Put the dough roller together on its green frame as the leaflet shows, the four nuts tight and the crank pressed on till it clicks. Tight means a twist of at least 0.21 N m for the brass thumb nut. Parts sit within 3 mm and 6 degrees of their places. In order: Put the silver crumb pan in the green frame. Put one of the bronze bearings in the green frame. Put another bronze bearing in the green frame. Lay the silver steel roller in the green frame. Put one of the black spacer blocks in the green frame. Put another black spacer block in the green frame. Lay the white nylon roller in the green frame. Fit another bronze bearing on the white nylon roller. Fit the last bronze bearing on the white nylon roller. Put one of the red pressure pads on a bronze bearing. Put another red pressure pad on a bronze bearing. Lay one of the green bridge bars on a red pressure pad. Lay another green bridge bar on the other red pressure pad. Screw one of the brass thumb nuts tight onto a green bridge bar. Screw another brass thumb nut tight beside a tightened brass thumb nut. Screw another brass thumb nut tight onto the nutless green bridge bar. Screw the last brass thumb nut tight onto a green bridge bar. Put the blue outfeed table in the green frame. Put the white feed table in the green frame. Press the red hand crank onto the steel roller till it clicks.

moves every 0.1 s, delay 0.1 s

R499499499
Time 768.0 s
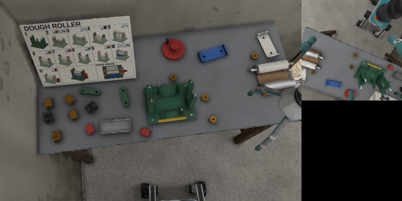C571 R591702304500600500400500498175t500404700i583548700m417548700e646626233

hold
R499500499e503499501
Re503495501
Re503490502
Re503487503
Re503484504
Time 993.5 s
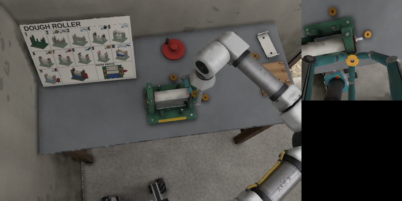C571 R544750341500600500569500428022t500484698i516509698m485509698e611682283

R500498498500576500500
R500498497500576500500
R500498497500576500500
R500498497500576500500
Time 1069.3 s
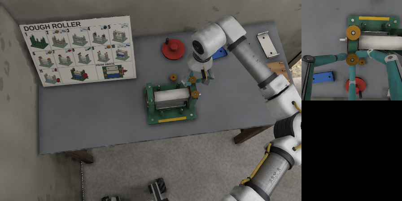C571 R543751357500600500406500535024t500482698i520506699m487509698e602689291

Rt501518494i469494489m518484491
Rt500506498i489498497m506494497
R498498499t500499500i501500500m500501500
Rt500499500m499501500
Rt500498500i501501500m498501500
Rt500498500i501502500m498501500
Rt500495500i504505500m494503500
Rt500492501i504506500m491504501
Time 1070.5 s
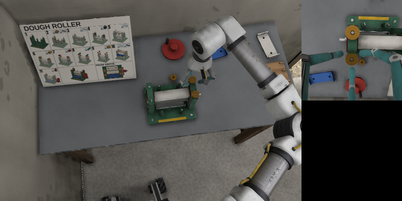C571 R542751357500600500407500536043t500472700i525514700m476514700e602690291

R499496498
R498484499
R495472501500497500500
R488470510500480500500
R481477519500460500500
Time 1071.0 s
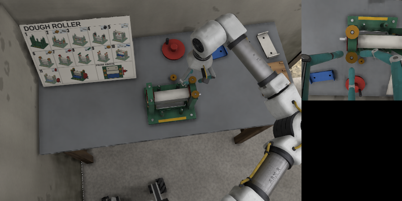C571 R541744358499600500405499530043t500472700i524514700m476514700e600688293

R478490524500445499500
R480500524501439499500
R482508521501437499500
R484512520501436500500
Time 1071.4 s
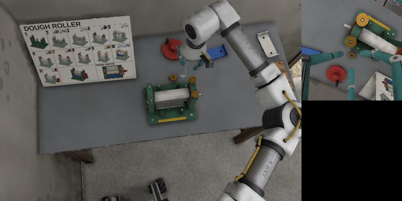C571 R535743366500600500404500472043t500472700i524514700m476514700e592688300

R485516518500436500500
R485519516500436500500
R487525513501436500500
R489532511501438500500
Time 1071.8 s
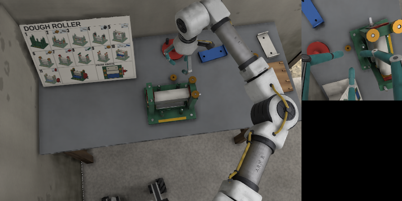C571 R530749372500600499449499414043t500472700i524514700m476514700e585689304

R493543507501449500500
R495552503501464500500
R498557501501480500500
R498554501501491500500
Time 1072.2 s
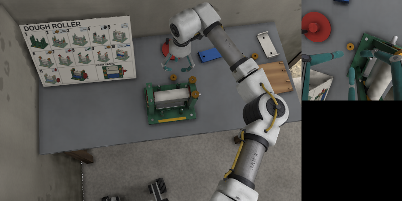C571 R528765375501600500503499400043t500472700i524514700m476514700e582695305

R498543500
R499531499
R500516499
hold
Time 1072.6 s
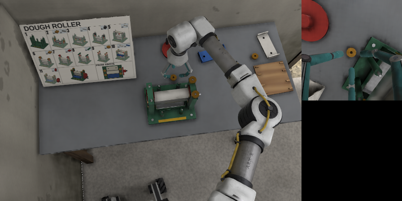C571 R527779375501600500508500400043t500472700i524514700m476514700e581700304

hold
hold
hold
R499508498
R498517498
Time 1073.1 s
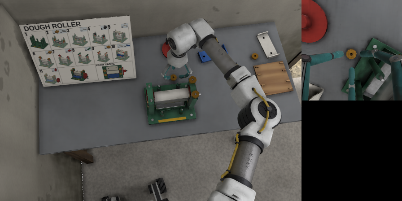C571 R528780375500600500508500400043t500472700i524514700m476514700e581701304

R499524498
R500524499
R500519499
R500514499
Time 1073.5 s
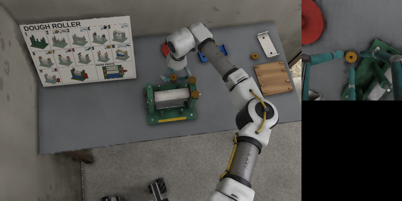C571 R528788375500600500508500400043t500472700i524514700m476514700e580704304

R499507499
R499503499
hold
hold
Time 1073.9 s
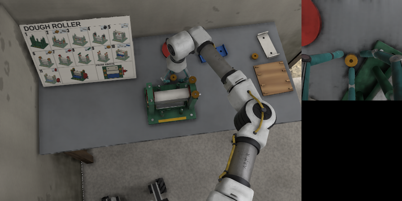C571 R528792375500600500508500400043t500472700i524514700m476514700e579705304

hold
Rt500503500i498499500m503499500
Rt500509500i493496500m505497500
Rt500506500i491495500
Rt500506500i496498500m504497500
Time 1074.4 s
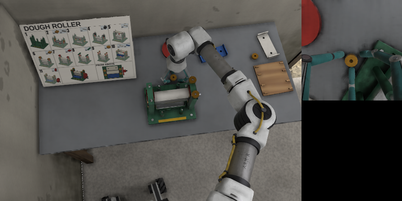C571 R528792375500600500508500400034t500478700i520512700m480512700e580705304

Rt500504500i496498500m504497500
Rt500508498i492496498m508495498
Rt500513495i484491494m516491494
Rt500514495i483490493m517490493
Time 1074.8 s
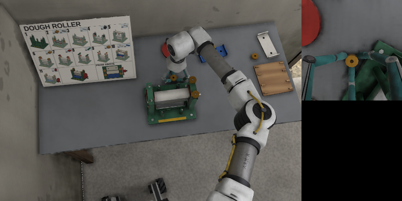C571 R528792375500600500508500400025t500482699i516509700m483510700e580705304

Rt500511496i486491494m515491494
Rt500509497i487492495
Rm514492495
Ri487493496
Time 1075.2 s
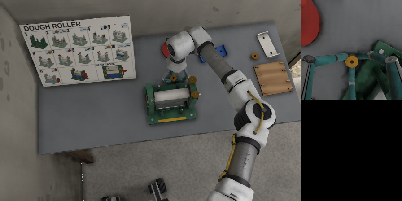C571 R528792375500600500508500400023t500483699i515508699m484510699e580705304

hold
Rt500510497i486493495m515491494
hold
R500492499
R500480499
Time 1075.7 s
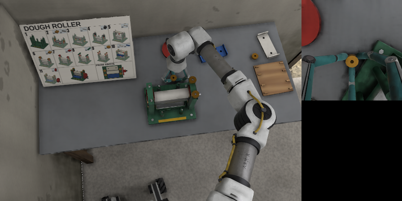C571 R528792375500600500508500400023t500483698i515509699m484510699e580705304

R499466498500497500500
R496454496500493500500
R494450494500481500500e505478503
R491453493500464500500t500511497i484493494m515490494
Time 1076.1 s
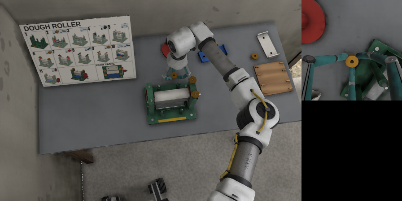C571 R527781375500600500513500401023t500483698i515509699m484510699e582699304

R489460492500449499500t500512497i481492493m517489493
R487466490499441499500t500514496i480490492m520487492
R487471489499438499500t500515495i480489491m521487491
R486473487499438500500t500514495i481490492m520488492
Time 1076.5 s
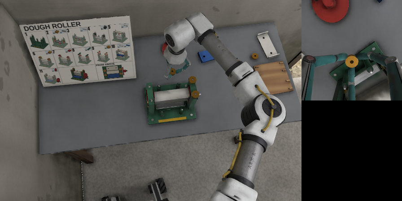C571 R524767373501600501566500425023t500483699i514509699m483509699e582694305

R486476486499438500500t500514496i481491493m520489492
R486477486500438501500
R486479486500438500500i481490492m522488491
R486479486500438500500m521488492
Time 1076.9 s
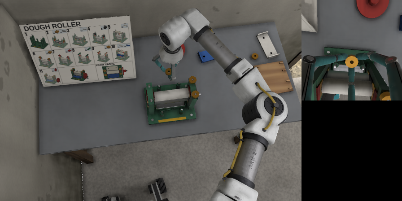C571 R519759369500600500599500489023t500483699i514509699m483509699e582690306

R485480485499438500500
R484481484499438500500t500513496i482491493m520489492
R483481484499438500500
R483482484500438500500
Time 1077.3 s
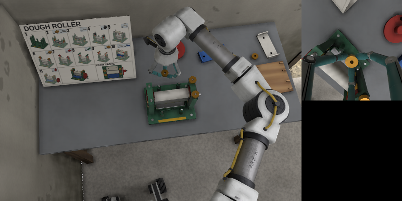C571 R514753364500600500581500558023t500483699i514509698m483509699e581688306

R483481484500438500500
R483480484500438500500
R481479482499438500500
R480480479499438500500
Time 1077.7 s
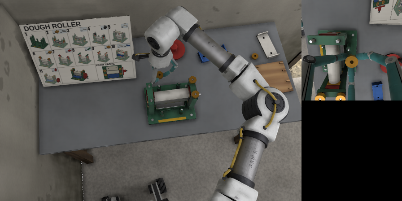C571 R508747359500600500521500598023t500483699i514509698m483509699e580685308

R480485479500445500500
R480493480500457500500
R484503484500473500500
R490510489499486500500
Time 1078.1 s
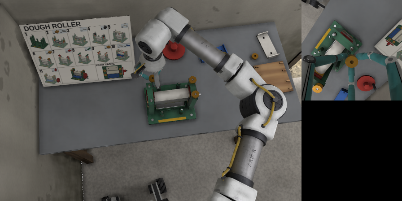C571 R502743352500600500461500592023t500483699i514509698m483509699e577684309

R496512494
hold
hold
hold
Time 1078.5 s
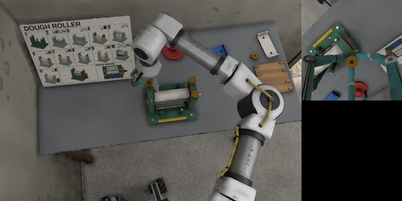C571 R500747351500600499453501588023t500483699i514509698m483509699e577686309

R500499499501500500500
hold
hold
R499499498500492500500
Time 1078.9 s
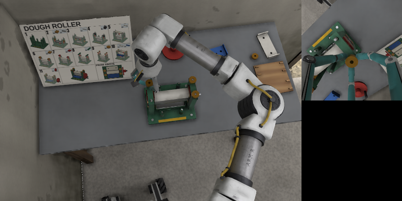C571 R500747351500600500453500588023t500483699i514509698m483509699e578686309

R499500498500483500500
R498500499500477500500e501497500
R498501499500477500500
R498500499500484500500
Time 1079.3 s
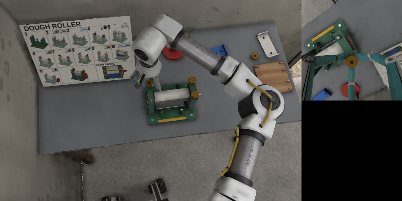C571 R500747351500600500435500576023t500483699i514509698m483509699e578685309

hold
hold
hold
Ri483491494m521490492
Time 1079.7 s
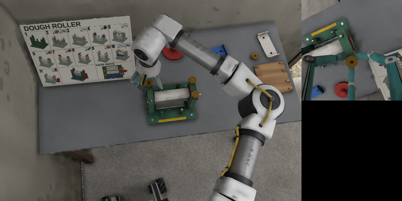C571 R500748351500600500430500571023t500483699i514509698m483509699e578685309

hold
R500498498
R501498498t499512497m520489492
R502499498
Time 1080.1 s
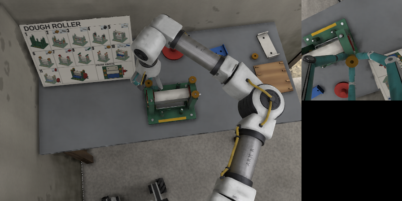C571 R500748351500600500430500571023t500483699i515509699m484510699e578685309

R501501498
R500503498t499511496i484493494m518490492
R499504498t499510497i485494495m517490493
R499504498t499509497i486494495m516491493
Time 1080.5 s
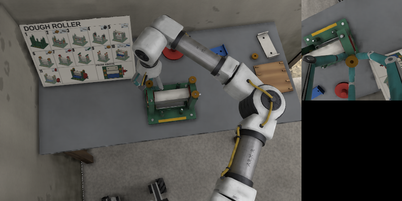C571 R500749350500600500430500571023t500483699i515509699m483510699e578686308

R499504498t499510497i484493495m518490493
R499503498t499511497i484492494m520489492
R499502498t499511497i483492494m521488492
R499501498t499511497m520489492
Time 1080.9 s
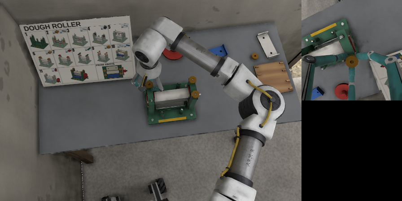C571 R500750350500600500430500571023t500483699i515509699m483510699e578686308

Rt499511497m519489493
Rt499511497
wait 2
R499500498500524499500t499510497i484493494m518490493
R498500498500549500500
R498500498500568500500
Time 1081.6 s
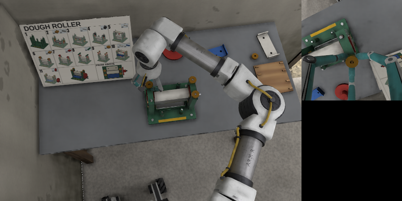C571 R500750350500600500440500580023t500483699i515509699m483510699e578687308

R499500498501574500500
R499500498500576500500t499510497i483493494m519489493
R499500498500577500500t499511497m520488492
R499500498500577500500
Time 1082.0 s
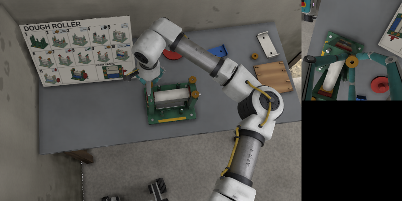C571 R500751350500600500533500594023t500484699i515509699m484511699e578688308

R500500498500576500500
R500500498500576500500
R500500498500576500500
R500500497500577500500t499510497i481493494m519485492e501502499
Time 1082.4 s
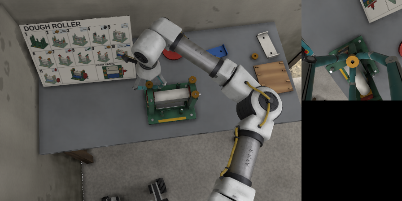C571 R500751351500600500590500543023t500484699i516509699m485511698e577689308

R500500497500577500500
R500499497500576500500t499510497i479494493m517485492
R499499497500576500500
R499500497500576500500t499511497i479496494
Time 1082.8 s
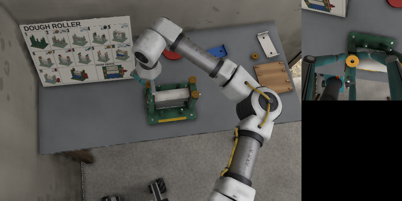C571 R500751351500600501590500456023t500483699i517508699m486510698e578690308

R499500497500576500500m518485492
R499500496500576500500t499512496i478496493
R499500496500576500500m517486492
R499499497500576500500i479497493m517488493
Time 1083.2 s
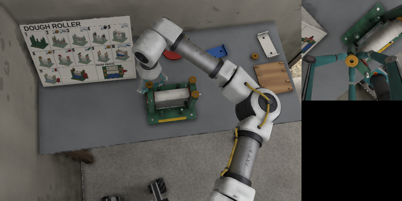C571 R500751350500600501522501402023t500481699i516508699m485508698e577692308

R498499497500576500500t499515495i479497493m520487491
R498499498500576501500t499517495i477495492m523486490e499504500
R498499498500576501500t499517495i477494492
R498499498500576501500t499518494i476493491m524486489
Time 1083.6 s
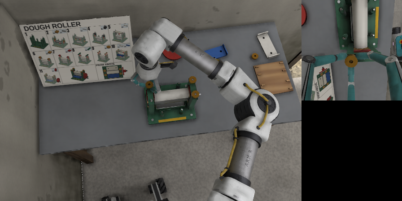C571 R500751350501600501437501422023t500482699i514508698m484508698e577693308

R498500498500577500500t499517494m523486490
R498499498500577500500t499517495i478493492m523487491
R498499499500572500500t499517495i477493492m524487490
R498499499500551501500t499518494i476491491m526486489
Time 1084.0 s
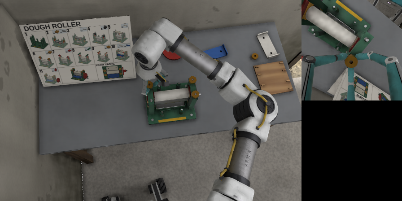C571 R500751350501600500400501501023t500482699i513509698m482508699e576695308

R499499499500527501500
Rt499517495i478491492m525487490
hold
Rt499516495
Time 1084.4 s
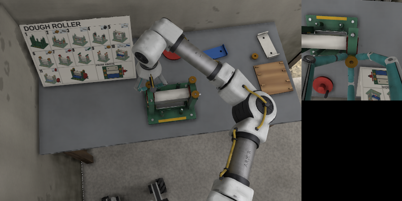C571 R500751350500600500406500535022t500483699i513509698m483508699e576696308

hold
Rt500508498i489496497m513493496
R499499498500499500500t500501500i499500500m500500501
R499499498500486499500t500499500i501500500m499500500
R499499499500462499500t500499500i501501500m499501500
R499499499500441500500t500498499i502501499m499501499
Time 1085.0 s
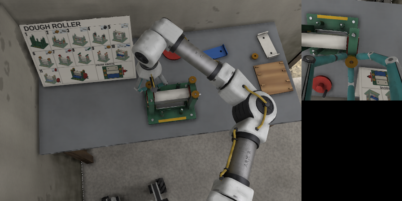C571 R500751350501600500402501519027t500481699i515510699m480509699e576696308

R499499500500429500500t500498500i503501500
R500499499500425500500t500497500i503502500m498502500e503492500
R499499499500424500500m499501500
R499498499500424500500
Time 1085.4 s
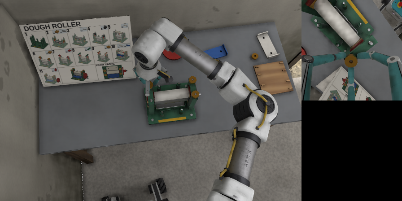C571 R500751350500600500422500438033t500477699i518512699m479511699e577693308

R499498499500424500500t500499500i502501500
R499499498500424500500t500499500i503501500m500501500
R499499498500425500500t500498501i503500501
R499498499500425500500m499502501
